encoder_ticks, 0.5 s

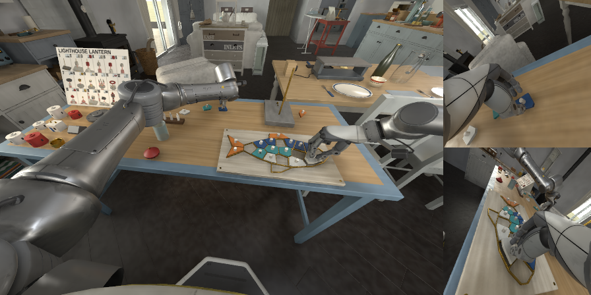R joints 83 93 -89 123 131 -32 -43, 534 -286 39, 5 19 -98, 39 90 20, 3, tips 17 40 134, 26 59 135, 6 59 135, -11 46 60. L joints 86 27 -83 60 54 -67 78, 879 95 24, 6 2 -100, -95 -29 -7, 27, tips 15 -29 134, 26 -73 135, 7 -72 136, -11 -43 71. Torso joints 555. Base. Head 7 45. Camera 136 8 441, 69 9 -71, 13 -99 0
2997,3110,1036,3451,3537,1680,1562,3,17,40,134,26,59,135,6,59,135,-11,46,60,3026,2355,1100,2727,2663,1289,2937,27,15,-29,134,26,-73,135,7,-72,136,-11,-43,71,555,0,0,2048,2130,2564

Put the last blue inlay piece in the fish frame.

2986,3111,1034,3452,3533,1691,1558,0,16,49,131,25,55,133,6,54,133,-11,46,61,3015,2349,1098,2719,2654,1298,2942,11,17,-37,134,26,-63,136,7,-61,135,-11,-43,71,555,0,0,2048,2130,2564
